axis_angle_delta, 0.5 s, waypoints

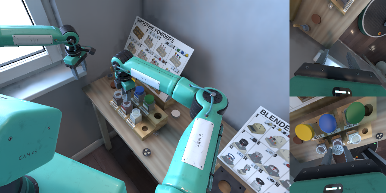R 591 67 953, 0 -1 -100, -60 -80 1, 39. L 615 330 991, 0 0 -100, -100 -1 0, 62. Base. Camera 64 -219 1624, 62 22 -75, 36 -93 2

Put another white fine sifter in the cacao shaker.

right position: 3.2 5.8 -0.6; rotation: 0.02 -0.04 1.00 6.7; gripper: 3.6
left position: 0.0 0.0 0.0; gripper: 6.3
base: 0.0 0.0 0.0
